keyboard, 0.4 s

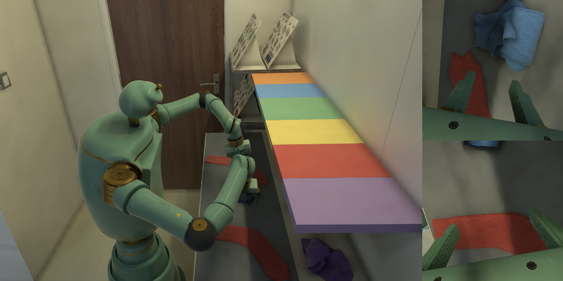R 90 793 924, 2 97 25, 100 -1 -6, 100. L 119 803 1187, 22 97 -7, -97 23 4, 50. Base. Camera 1767, -2 49 87, 100 3 0

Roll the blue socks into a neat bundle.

L> a11 f11 s32 i3 e2 x26
